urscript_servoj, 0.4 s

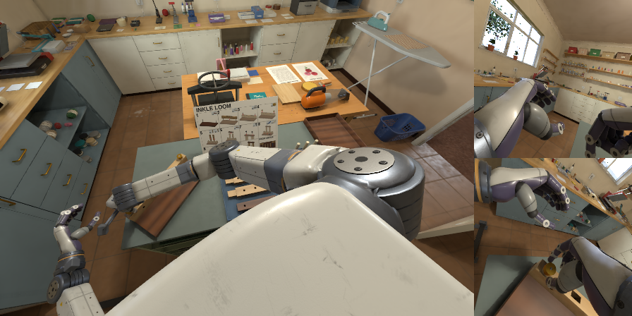R joints 53 -3 -87 68 25 -51 51, 527 189 954, 1 5 -100, 82 57 3, 16, tips 8 26 125, 22 68 125, 7 45 69, -10 42 62, -22 41 55. L joints -1 10 15 78 -56 35 116, 581 290 1006, 68 -67 -31, -70 -46 -55, 46, tips 15 -16 124, 20 -77 125, 4 -77 125, -13 -78 121, -28 -80 109. Torso joints 911. Base. Camera 107 -43 1611, 45 -34 -83, -61 -79 0
servoj([0.9172, -0.0524, -1.5102, 1.1846, 0.4418, -0.8965, 0.8826]) # right
rq_move(212) # right
set_thumb([0.008, 0.026, 0.125]) # right
set_index([0.022, 0.068, 0.125]) # right
set_middle([0.007, 0.045, 0.069]) # right
set_ring([-0.010, 0.042, 0.062]) # right
set_little([-0.022, 0.041, 0.055]) # right
servoj([-0.0190, 0.1672, 0.2663, 1.3574, -0.9837, 0.6195, 2.0181]) # left
rq_move(133) # left
set_thumb([0.015, -0.016, 0.124]) # left
set_index([0.020, -0.077, 0.125]) # left
set_middle([0.004, -0.077, 0.125]) # left
set_ring([-0.013, -0.078, 0.121]) # left
set_little([-0.028, -0.080, 0.109]) # left
set_torso([0.911])
set_base([0.000, 0.000, 0.0000])

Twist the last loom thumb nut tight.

rq_move(255) # right
set_thumb([0.006, 0.042, 0.124]) # right
set_index([0.026, 0.052, 0.123]) # right
set_ring([-0.010, 0.042, 0.061]) # right
set_little([-0.021, 0.041, 0.054]) # right
rq_move(132) # left
set_middle([0.004, -0.078, 0.125]) # left
set_ring([-0.013, -0.077, 0.121]) # left
set_little([-0.028, -0.080, 0.110]) # left
set_base([0.000, 0.000, -0.0003])
